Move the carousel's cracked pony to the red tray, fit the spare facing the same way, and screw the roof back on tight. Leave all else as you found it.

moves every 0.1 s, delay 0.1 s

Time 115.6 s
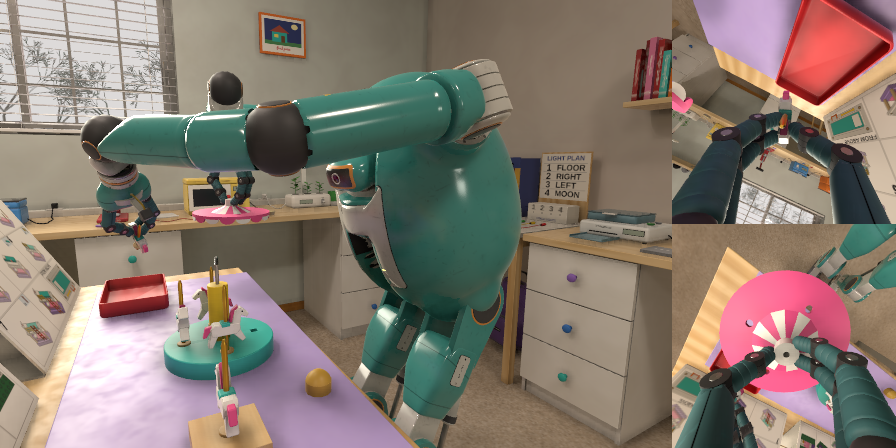C509 R441521469500600500591500459018t500483645i512517646m488518647e425470541 L395536445474568569430535439006t500513645i512491647m488489647e481497381

L489530507505497504500
L496528503
L499519501
L500510500
Rt500514495m500486495
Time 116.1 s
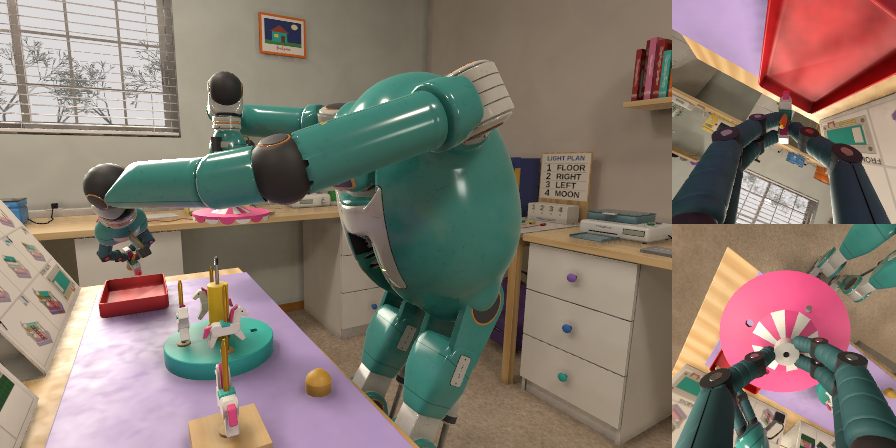C509 R441521469500600500591500459018t500483645i512517646m488518647e425470541 L392548447470564571430536439006t500513645i512491647m488489647e482504386

hold
hold
L500504500
L500509501500499500500
L499515502
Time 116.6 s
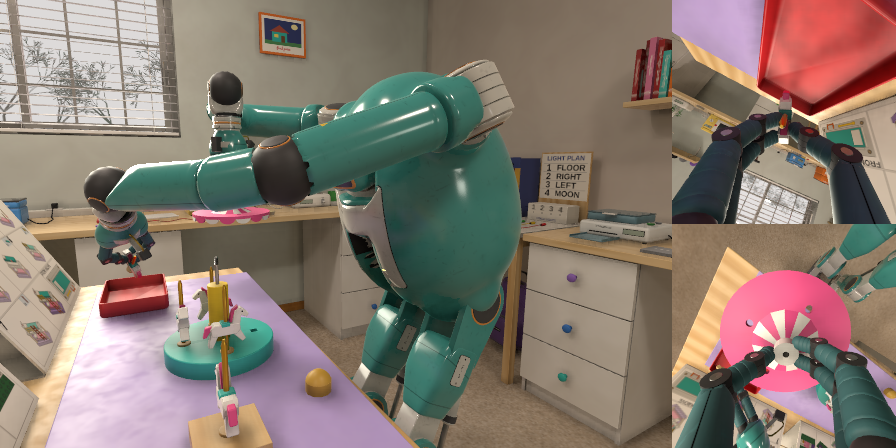C509 R441521469500600500591500459018t500482646i512517646m488518646e425470541 L392549447470564571430536438006t500513645i512491647m488489647e482504386

L499517503
L499514502501500499500
L499510501
L500506500
Lt500490496i500507497m500510496
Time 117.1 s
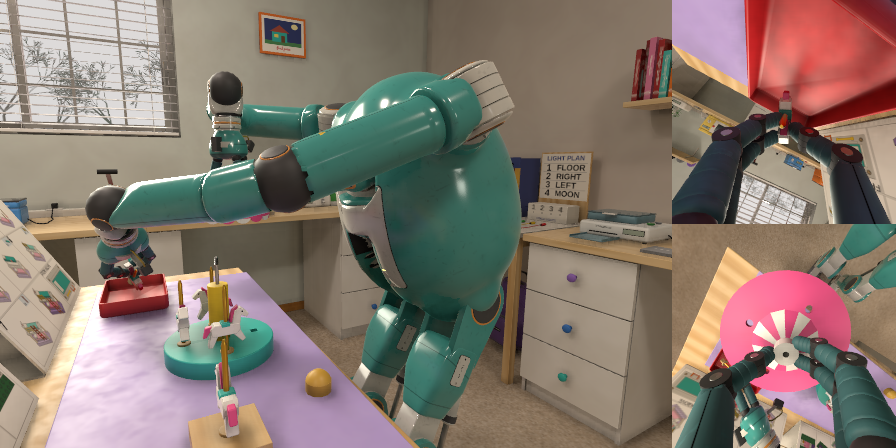C509 R441521469500600500591500459018t500482646i512517646m488518646e425470541 L392556448470563571431537438006t500513645i512491647m488489647e481507390

Lt500497499i500502499m500503499
L500499499t500501500i500499500m500499500
L501495496t500502500i500498500m500498500
L503490494t500503500i500497500m500497500
L505483490t500504500i500496500m500496500
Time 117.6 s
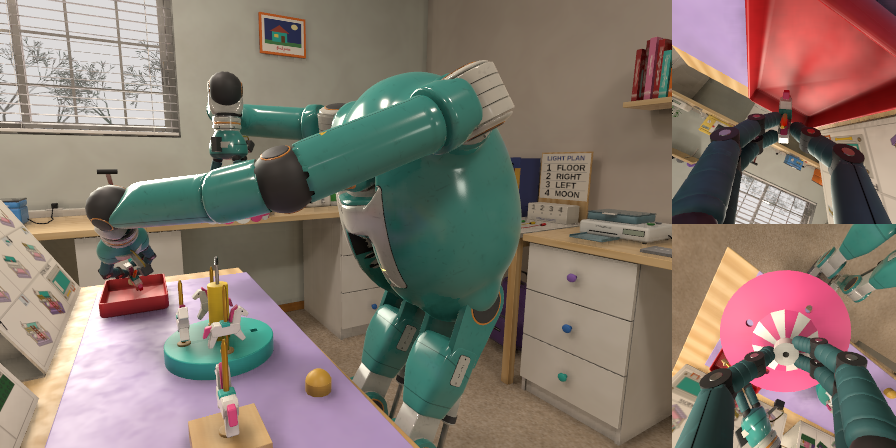C509 R441521469500600500591500459018t500482646i512517646m488518646e425470541 L392555447470564571431537438010t500515646i512490647m488487647e482507389

L506478486t500508500i500490500m500492500
L508474483499500500500t500505500
L511472481497502499500t500501500i500496500m500498499
L518467474494504496500t500502499i500496500m500497499
L524463466490506494500
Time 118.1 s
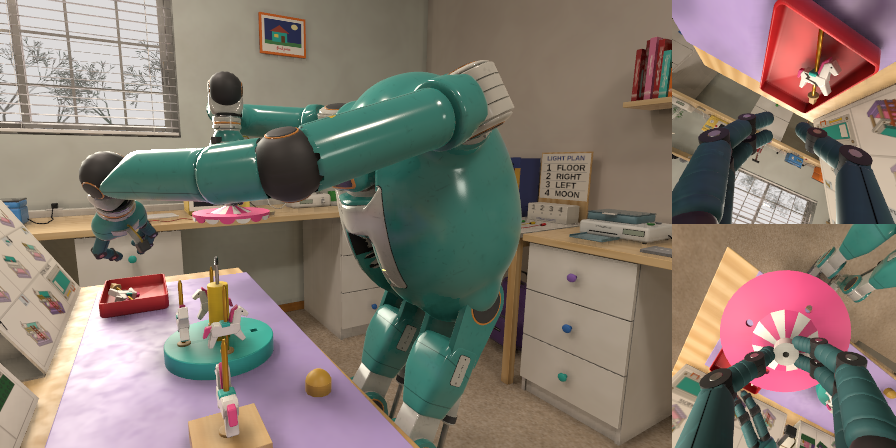C509 R441521469500600500591500459018t500482646i512517646m488518646e425470541 L397542438472566569430535438023t500521646i512481647m488480647e485502377

L529462460487507492500t500502500
L533464457485508492500t500501500
L535474455484509492500
L537487453484509492500
L538496451484508493500
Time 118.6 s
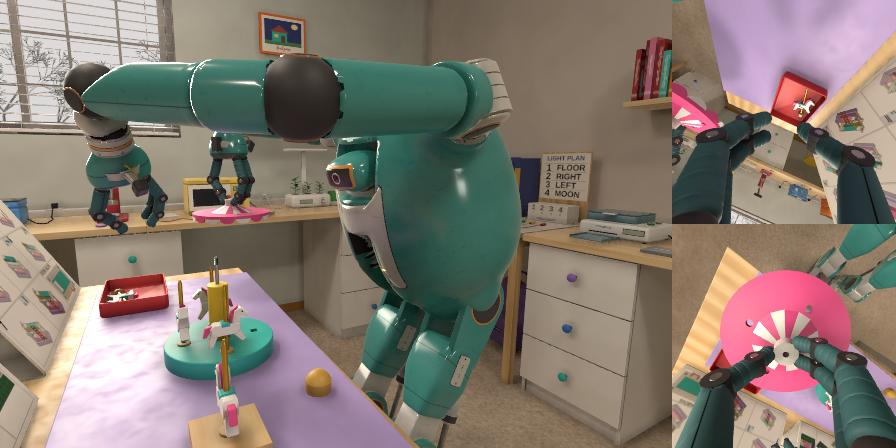C509 R441521469500600500591500459018t500482646i512517646m488518646e425470542 L416525413491586550426528439028t500523645i512478647m488478647e492482360

L539500449484508493500
L540502448484509493500
L541502448484509494500
L541502447483509494500
L541502447482508495500
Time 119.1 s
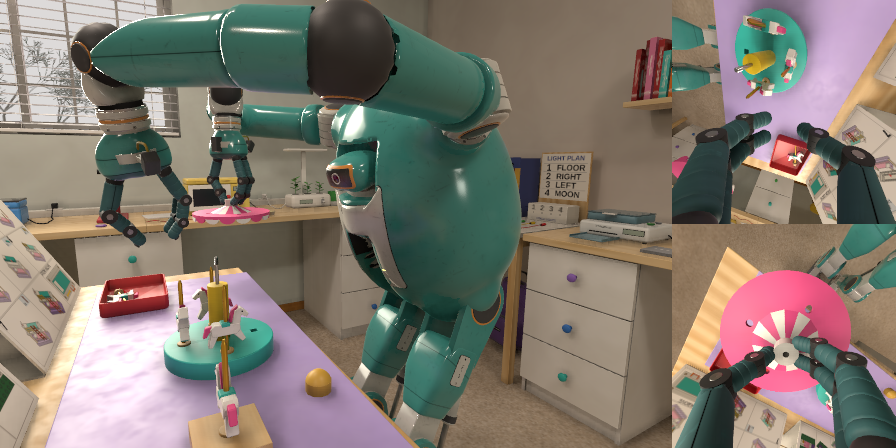C509 R441521469500600500591500459018t500482646i512517646m488518646e425470542 L436526387505597525420519443028t500523645i512478647m488478647e502475350

L540503448483508495500
L540503450483508495500
L540503451483508496500
L538503452484508497500
L535507456487506498500
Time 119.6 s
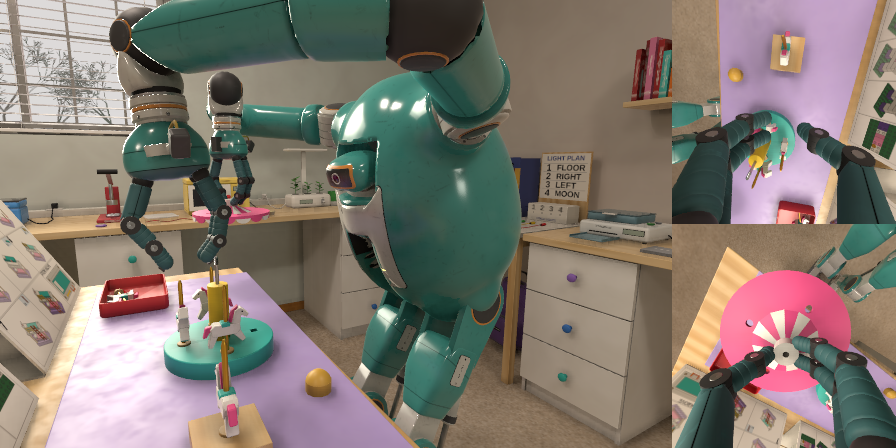C509 R441521469500600500591500459018t500482646i512517646m488518646e425470542 L458527358513599492413508451028t500523645i512478647m488478647e519469339

L530513462490505498500
L521519472494503499500
L513520482497501499500
L507514491
L503507497
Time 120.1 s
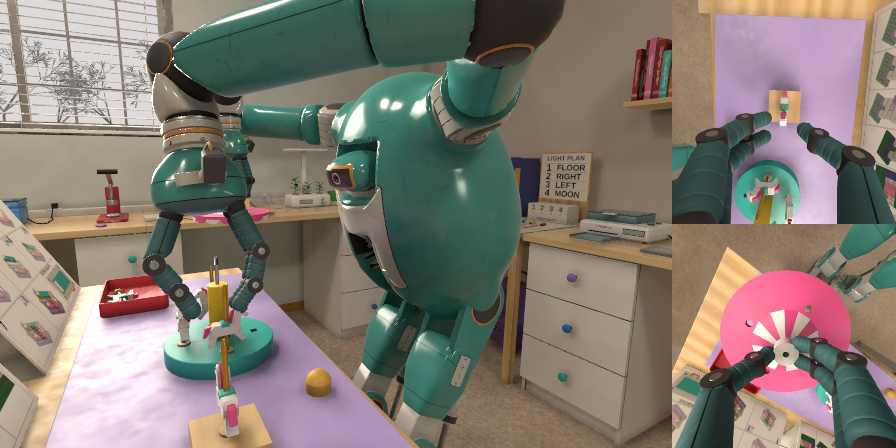C509 R441521469500600500591500459018t500482646i512517646m488518646e425471542 L470535342515596478410504456028t500523645i512478647m488478647e532470334

L501503499
hold
L500500500
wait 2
L500504500
L500509500
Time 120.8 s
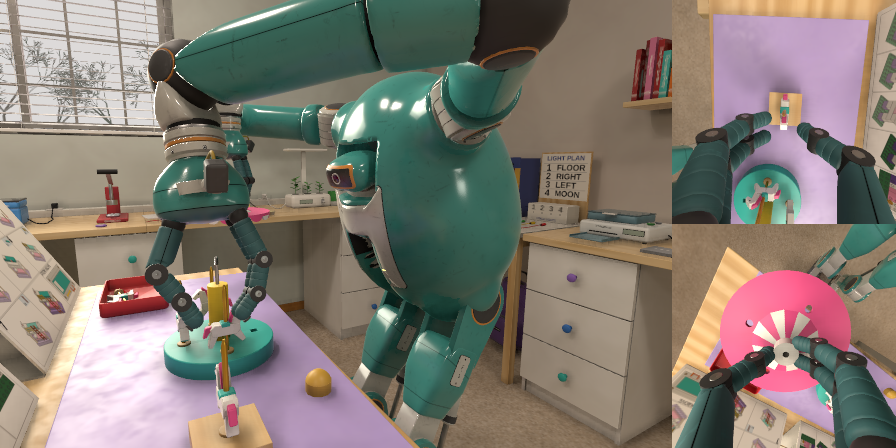C509 R441521469500600500591500459018t500482646i512517646m488518646e425470541 L471536341515596478410504456028t500523645i512478647m488478647e533470334

L500517501
L500523501e498506500
L500525500
L500521500
L500516500
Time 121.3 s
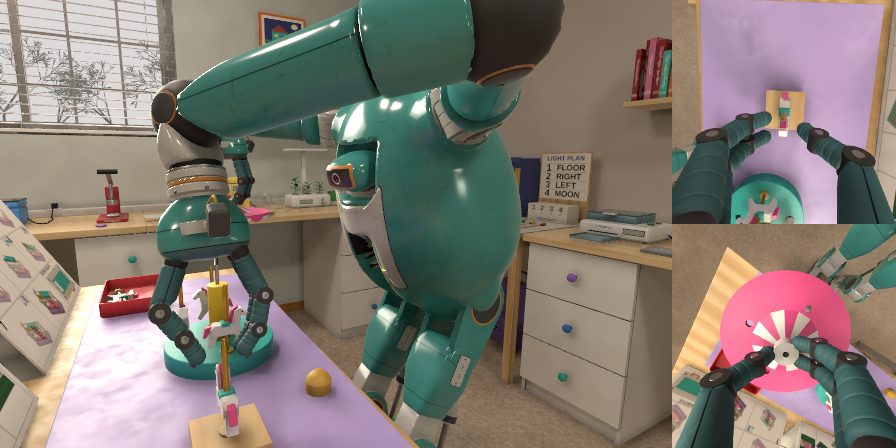C509 R441521469500600500591500459018t500482646i512517646m488518646e425471541 L471547341515596478410504456028t500523645i512478647m488478647e532474334

L500511500
L500507500
hold
hold
Lt500496500i500505500m500504500
Lt500495500m500505500
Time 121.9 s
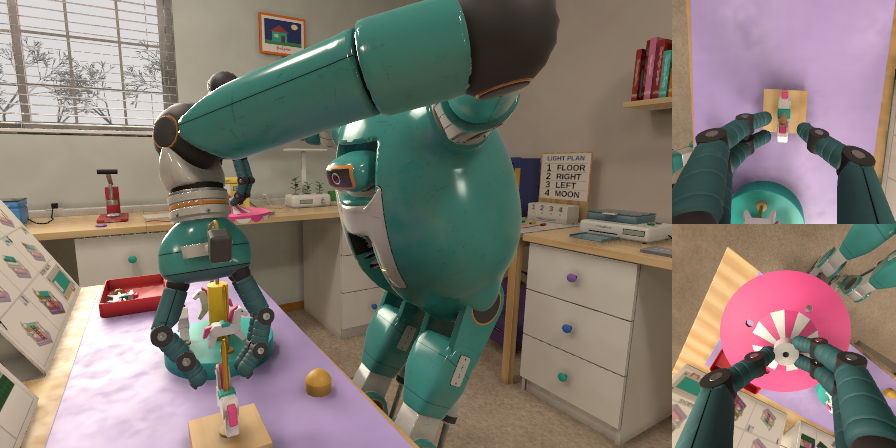C509 R441521469500600500591500459018t500482646i512517646m488518646e425470541 L471551342515596478410504456028t500523645i512478647m488478647e531476334

Li500505500
Lt500495500i500506500m500505500
Lt500495500i500506500m500505500
Li500506500m500505500
Lt500495500i500506500m500505500
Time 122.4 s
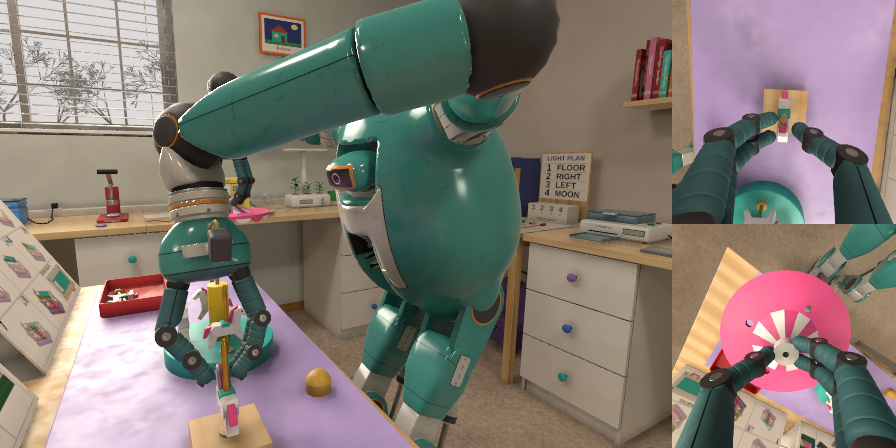C509 R441521469500600500591500459018t500482646i512517646m488518646e425470541 L471551342515596478410504456014t500516645i512486647m488484647e531476334

Lt500495500i500506500m500505500
Lt500501500i500506500m500501500
L500498500t500496498i500504498m500504498
L500494500t500491495i500507496m500507496
L500487500t500485493i500508495m500510495
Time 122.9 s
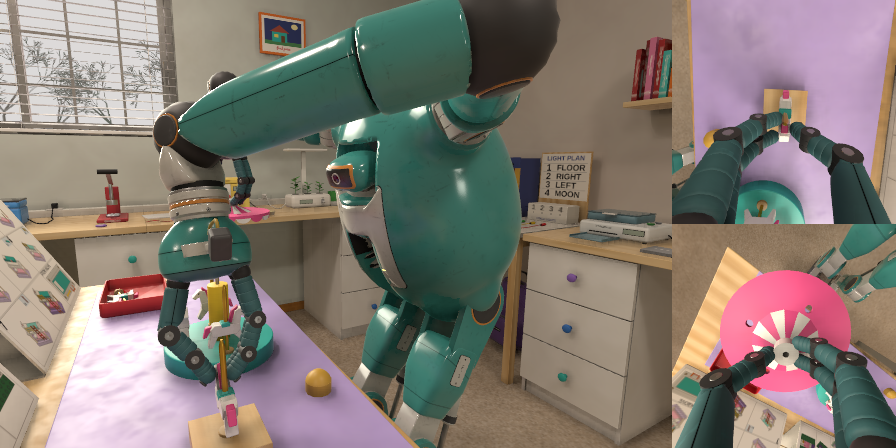C509 R441521469500600500591500459018t500482646i512517646m488518646e425471541 L471551342515596478410504456008t500515646i512491648m488488647e531476334

L500481500t500486494m500509496
L500477500t500487495m500509497
L500477500t500488495
L500483500
L500492500
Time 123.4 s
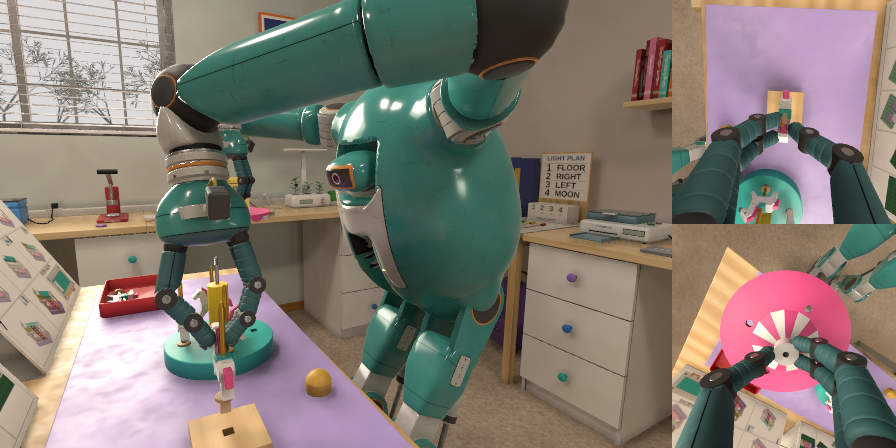C509 R441521469500600500591500459018t500482646i512517646m488518646e425470541 L471541342515596478410503456006t500512645i512491646m488488646e533472334

hold
hold
hold
L500491506
L499481512
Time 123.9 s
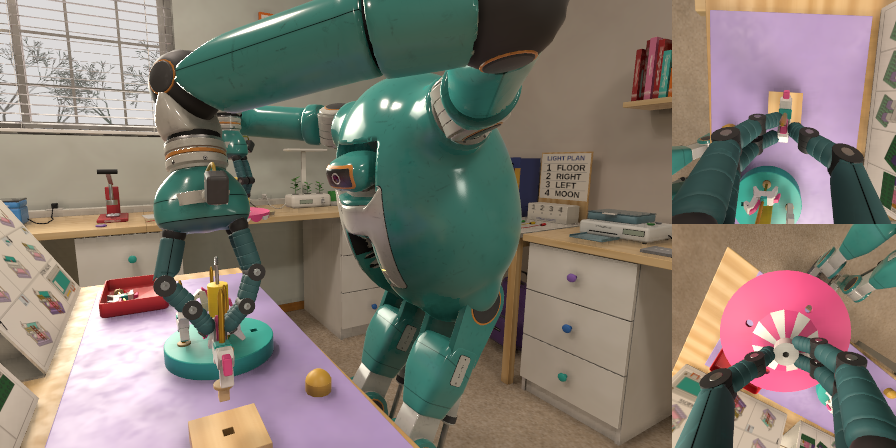C509 R441521469500600500591500459018t500482646i512517646m488518646e425471541 L471538342515596478410504456006t500512645i512491646m488488646e533471334

L498468521
L497460529501499499500
L496460534
L495467539e480485509
L495480547500499499500e476482512
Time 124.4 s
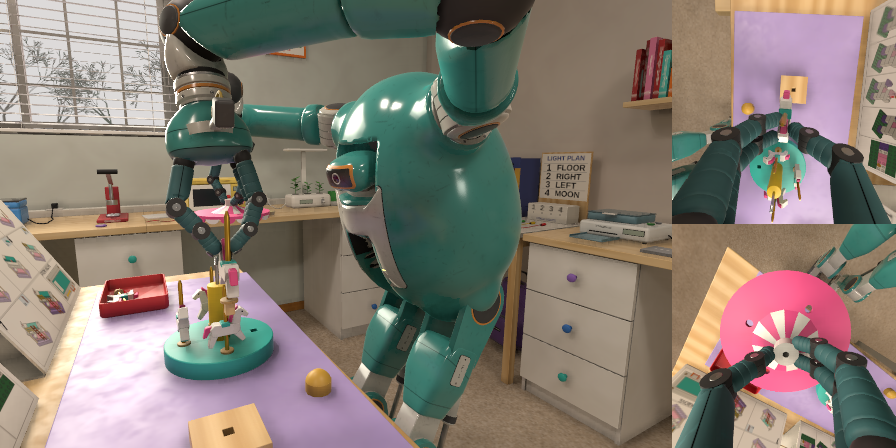C509 R441521469500600500591500459018t500482646i512517646m488518646e425470541 L469520356515597479411504455006t500512645i512491646m488488646e529465336

L494492554e470485515
L494498557501499499500e467491517
L494501558e465490521
L494501556501499500500e465490524
L495507552501499499500e466498524
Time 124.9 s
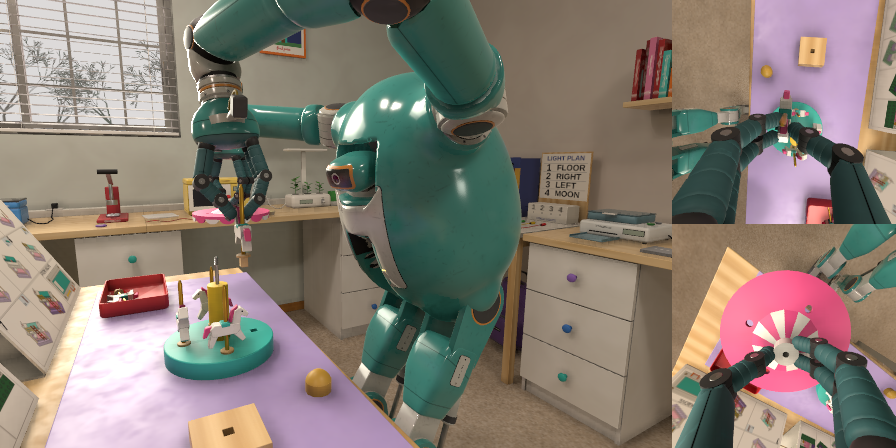C509 R441521469500600500591500459018t500482646i512517646m488518646e425471541 L466517389516596479412505454006t500512645i512491646m488488646e508457348

L496521537e474509517
L497534520
L499540508
L500538502
L501533500m500511496
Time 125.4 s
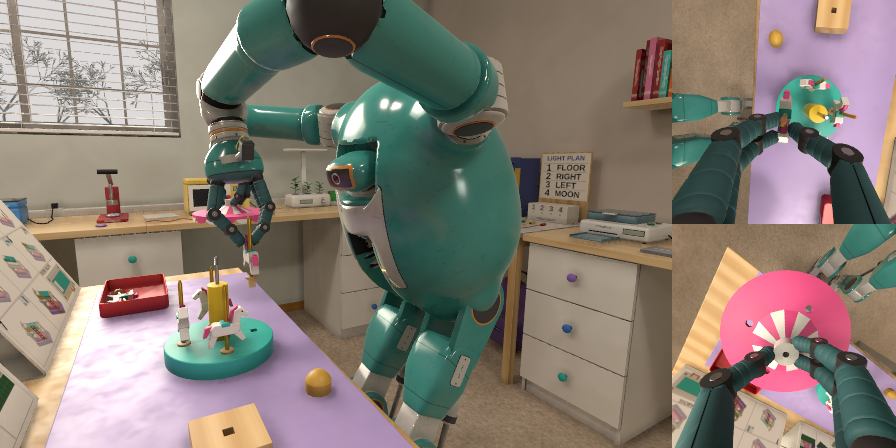C509 R441521469500600500591500459018t500482646i512517646m488518646e425471541 L465531400518596480412506453006t500512645i512491646m488488646e499463353

L501527500
L500517500
L500508499
L500503499
hold
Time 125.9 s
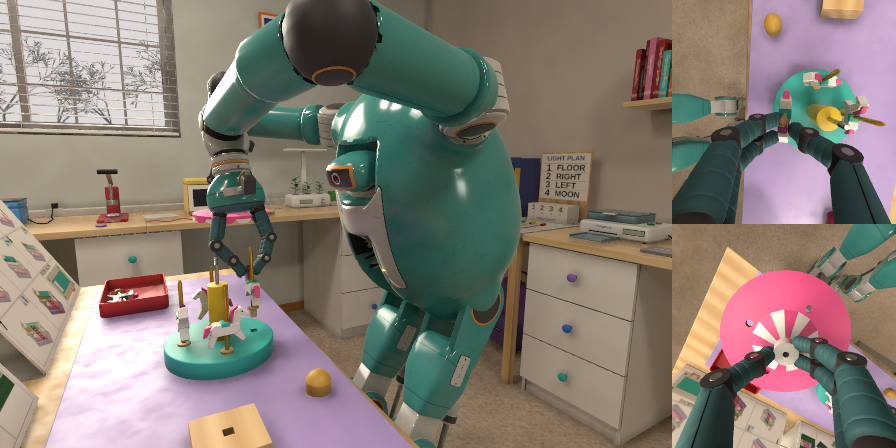C509 R441521469500600500591500459018t500482646i512517646m488518646e425470541 L465542400517596480412506453006t500512645i512491646m488488646e498470353

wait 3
L500502500
L500504500
L500507500
L499509500
L499510500
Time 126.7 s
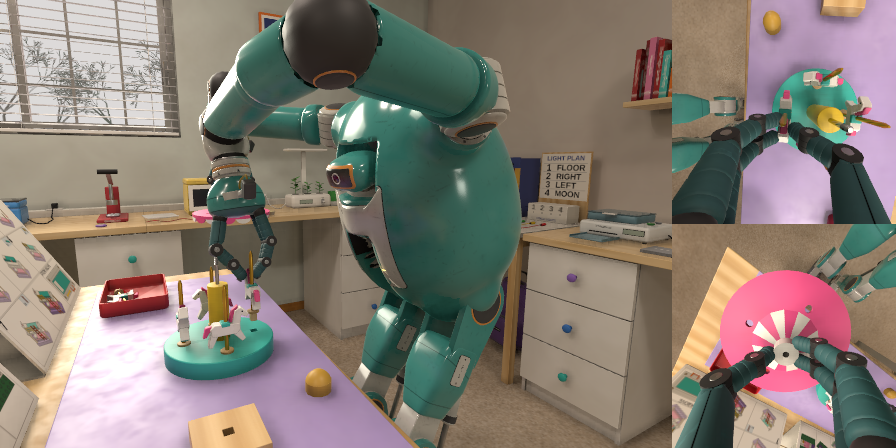C509 R441521469500600500591500459018t500482646i512517646m488518646e425471541 L465543400517596480412506453006t500512645i512491646m488488646e498471353

L500509500501500500500
L500507500
L500506500
L500505501
L500504500
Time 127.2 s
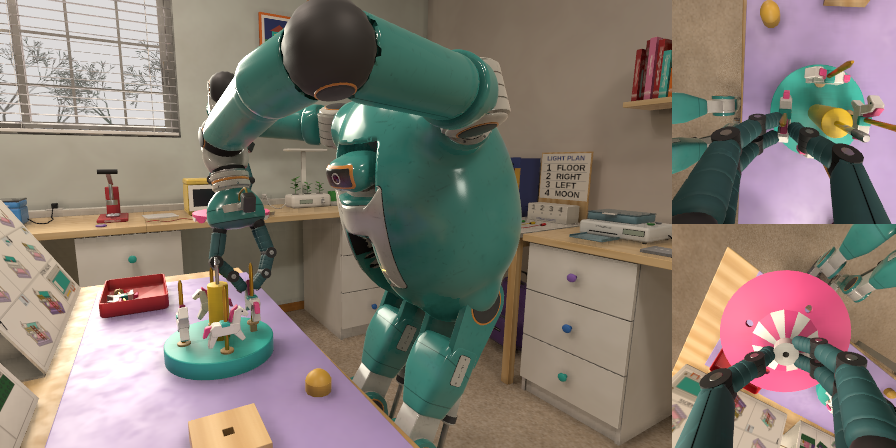C509 R441521469500600500591500459018t500482646i512517646m488518646e425471541 L465548400517597481412507453006t500512645i512491646m488488646e498474353

Rt500515494i500490496m500486494 L500503500
hold
hold
hold
hold
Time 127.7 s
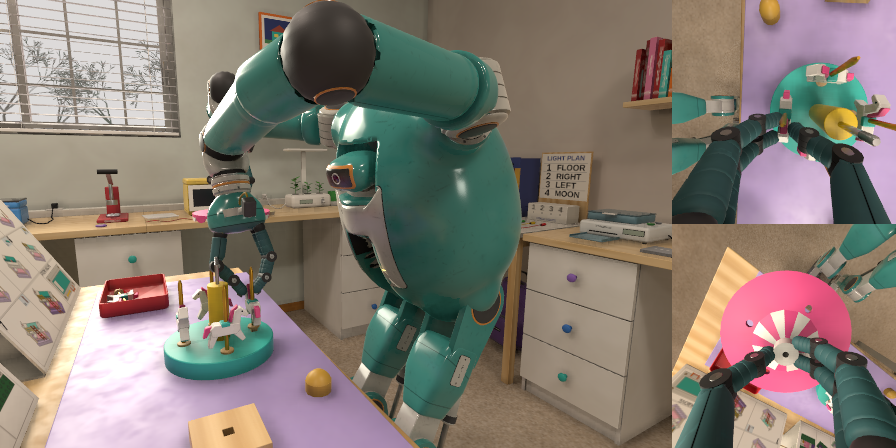C509 R441521469500600500591500459017t500482646i512517646m488517646e425471541 L465549400517597481412507453006t500512645i512491646m488488646e498475353

L500501500
L500503500
L500505500
L500506500
L500505500
Lt500492497i500506498m500508497
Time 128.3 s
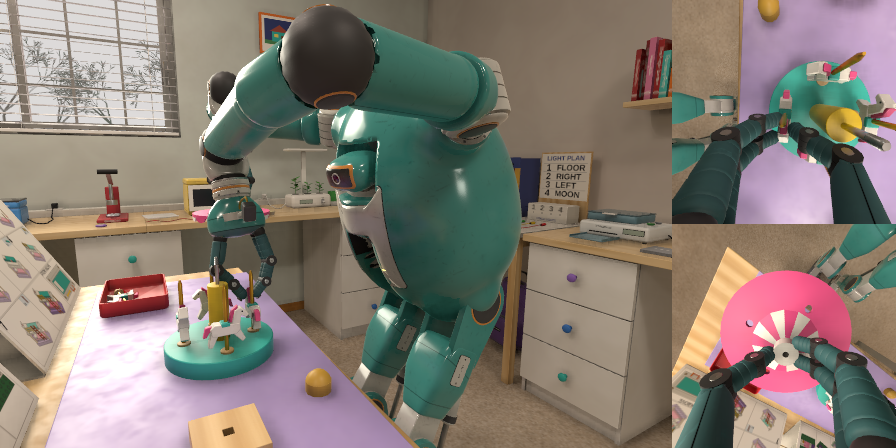C509 R441521469500600500591500459017t500482646i512517646m488517646e425470541 L464551400517597481412506453006t500512645i512491646m488488646e498476353

Lt500497499i500502499m500503499
Lt500501500i500499500m500499500
L501502499t500502500i500498500m500498500
Lt500503500i500497500m500497500
L500495500t500504500i500496500m500496500
L500488500t500509500i500491500m500494500
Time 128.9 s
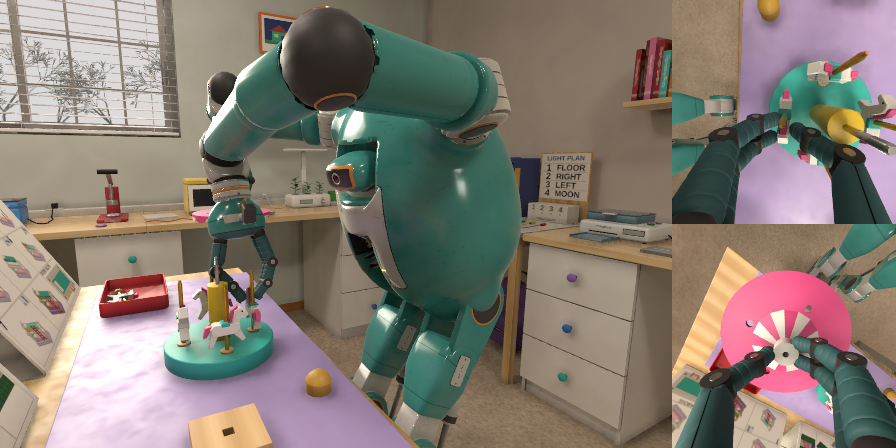C509 R441521469500600500591500459017t500482646i512517646m488517646e425471541 L465552400517597481412507453010t500515645i512489646m488486647e498476353

L500476500t500507500
R500500499 L500466499500499500500t500504500
R502500491 L501459498500498501500e506474498
R504500481 L505460495501495501500t500504500i500494500m500495500e511473495
R506499468500501500500 L514472484503485503500t500511500i500488500m500488500e526482483
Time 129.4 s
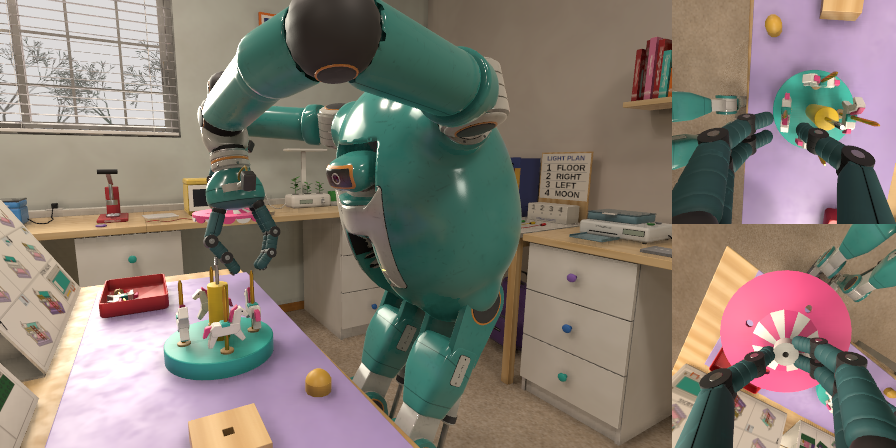C509 R441521467500600500591500459017t500482646i512517646m488517646e424471540 L465537399517597481412506452025t500522645i512480646m488480647e500468352

R508499456 L523487471504474505500
R510500449500501500500 L530498463505467507500
R510499447499501500500 L533504461504463508500
R510499447 L534507461503462509500
R510499447499501500500e507498448 L533508463502463509500
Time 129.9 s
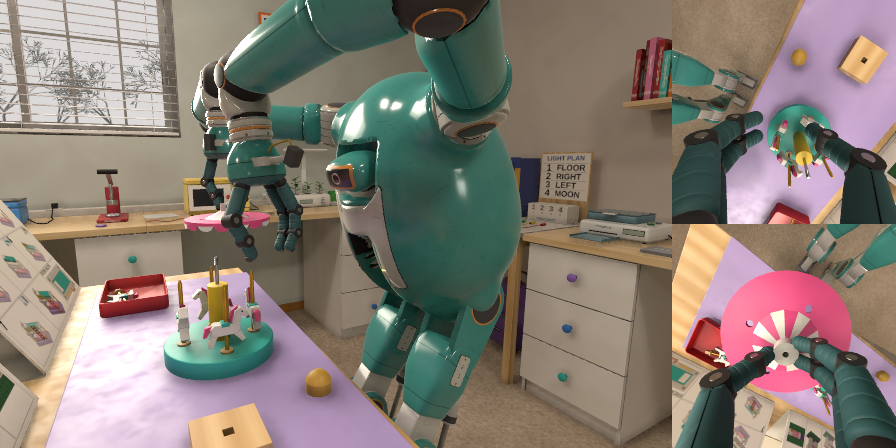C509 R445521444500600500591500458017t500482646i512517646m488517646e421473515 L477531385512599495445502417047t500533645i512469646m488469647e525462338

R510500448e511497450 L529516468501463507500
R510500449499501499500e514498453 L523525474500464505500
R509500449e517498454 L516533481499466503500
R509500448499501500500e520498453 L511538487499468501500
R510500448e524497454 L508538491500470500500
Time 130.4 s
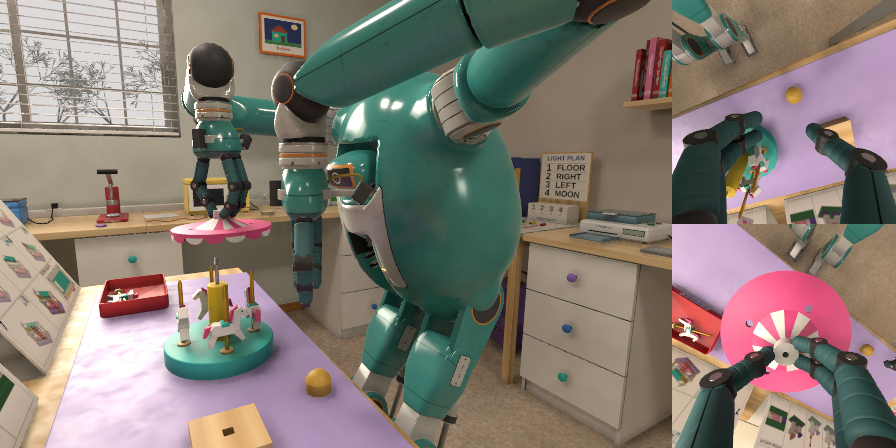C509 R451521415502600500590498456017t500482646i512517646m488517646e427472487 L491542369500600500510500400048t500533645i512468646m488468647e552463333

R510500450499501500500 L507533492500474500500
R507501461 L505522494500483500500
R505505474 L502511498500492500500
R502504487 L500503500500497500500
R500502496
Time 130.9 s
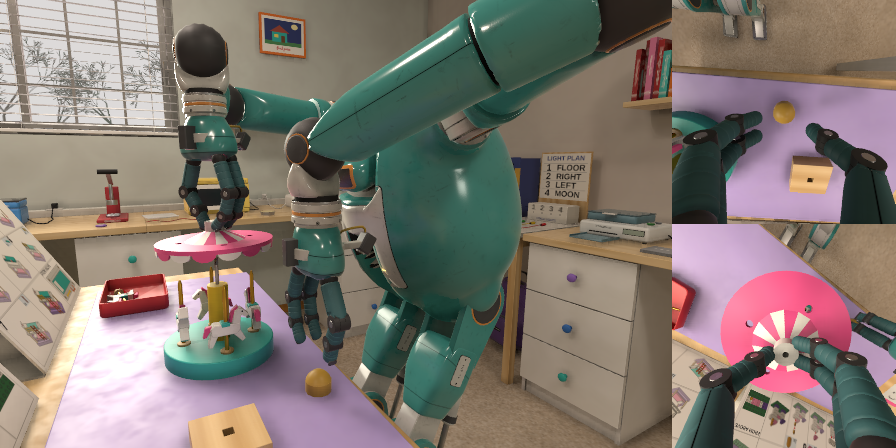C509 R455523392502600499589498455017t500482646i512517646m488517646e441472465 L494556365500600500547500412048t500533645i512468646m488468647e553468332

hold
R500500500
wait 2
L500500500
hold
L500501500t500497500i500503500m500503500
R500501500500501500500 L500506500
R500503500501502501500 L500513500m500503500
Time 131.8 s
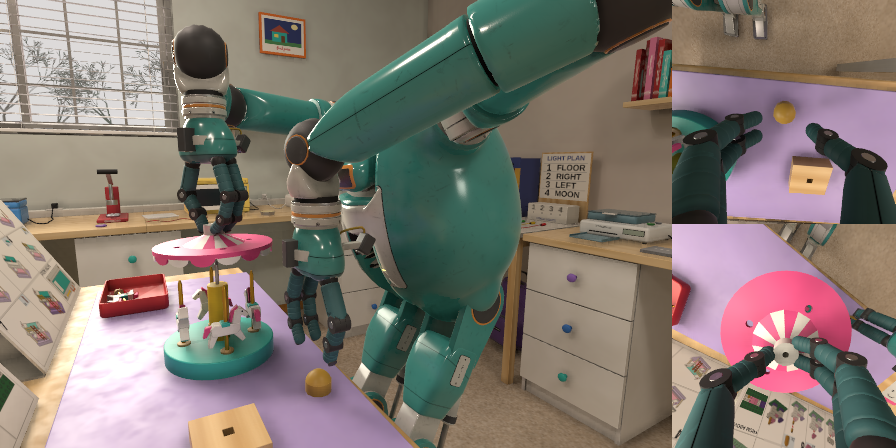C509 R455523391501600499589498455017t500482646i512517646m488517646e440472466 L494556365500600500548500412047t500533645i512469646m488468647e553468332

R501506500501502502500 L500521499t500496499i500503499m500504499
R501507500501502502500 L500525499t500490498i500508498m500509498
R501507500501502501500 L500521499t500498500i500502500m500503500
R500505500 L500514500t500502501i500499501m500498501e494504500
R500504500 L500508500
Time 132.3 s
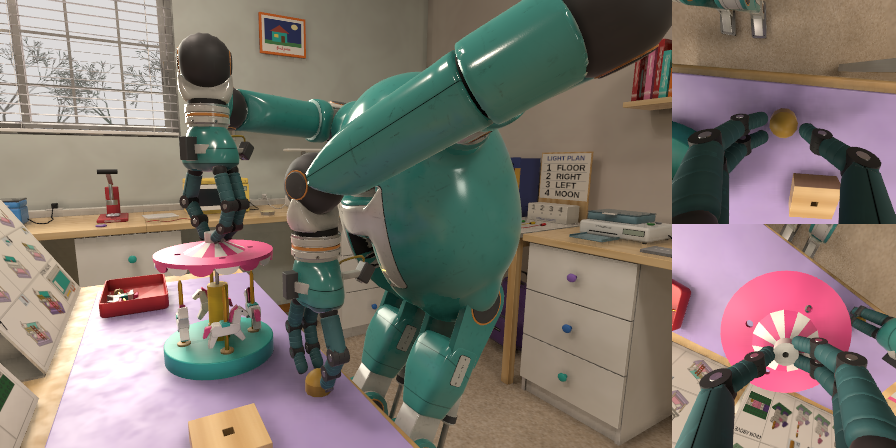C509 R455526391499600500588501452017t500482646i512517646m488517646e441473465 L494566365500600500548500412032t500524644i512475645m488476646e550473331

R500504500 L499504500i500497501
hold
Li500499500m500499500
R500500500 Lt500496500i500504500m500504500
Li500505500m500505500
Lt500495500
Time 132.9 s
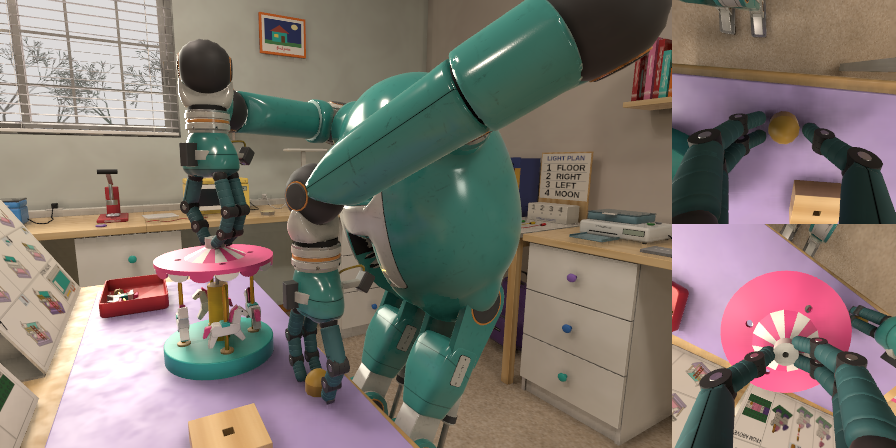C509 R455528391499600500588501452017t500482646i512517646m488517646e441474465 L494569365500600500547500412039t500529645i512472647m488473647e549474331

Lt500496500i500505500m500505500
Lt500496500i500505500m500505500
Lt500496500i500505500m500505500
Lt500501500i500501500m500506500
R500500500 Lt500501500m500506500
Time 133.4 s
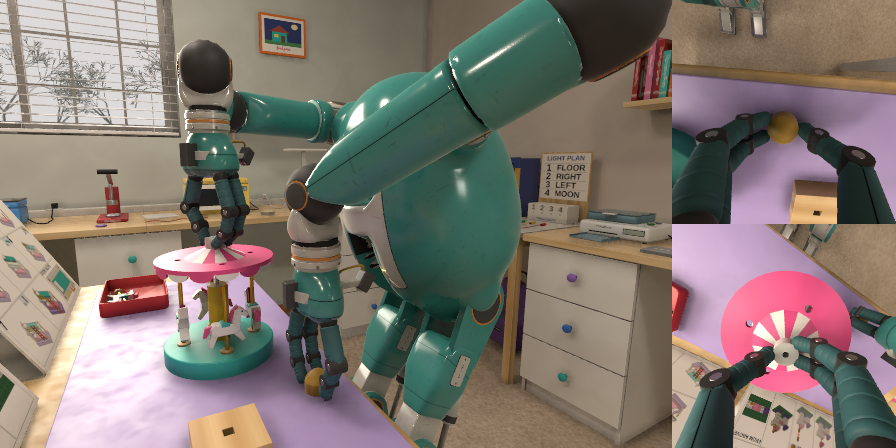C509 R455528391499600500588501452017t500482646i512517646m488517646e441474465 L494569365500600500547500412028t500523646i512478647m488478647e549474331

R500503500 Lt500496499i500504499m500503499
R500507500 Lt500488497i500508498m500507498
R500511500 Lt500482494i500513496m500510496
R500514500 Lt500483494i500513496m500512496
R500514500 Lt500484494i500514495m500513495
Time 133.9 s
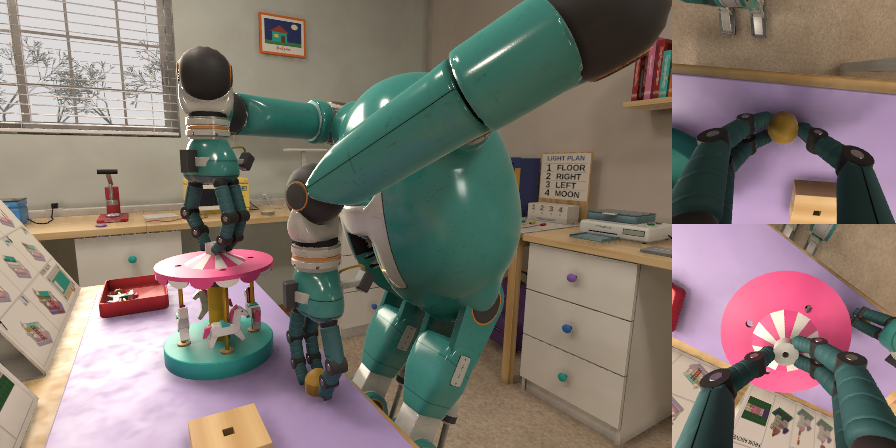C509 R455531391499600500587501452017t500482646i512517646m488517646e441476465 L494569365500600500547500412025t500522645i512479647m488480647e549474331

R500511500
R500509500
R500507500 Lt500484494
R500504500
R500502499t500512496i500493498m500490497
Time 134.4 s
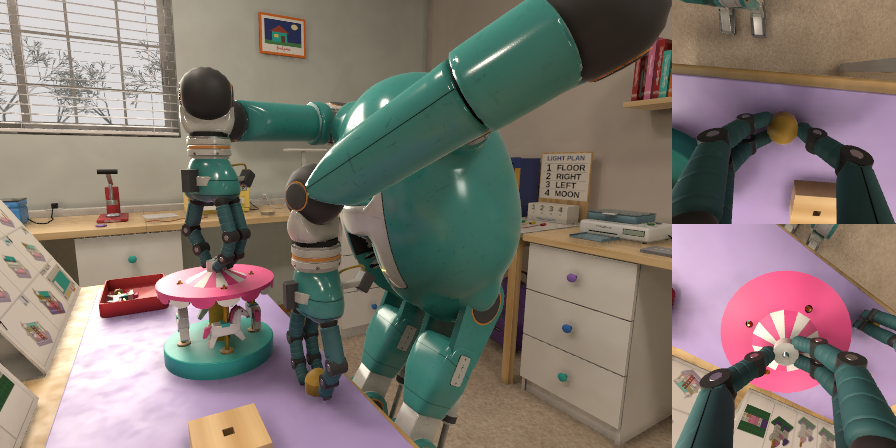C509 R455537391499600500588501452017t500482646i512517646m488517646e441479465 L494569365500600500547500412024t500521645i512480647m488480646e549474331

Rt500504499i500498499m500497499
R500500500t500499500i500501500m500501500 L500499500
Rt500498500i500502500m500502500 L500496500
R500499500t500497500i500503500m500503500 L500491500
R500494500t500496500i500504500m500504500 L500481500
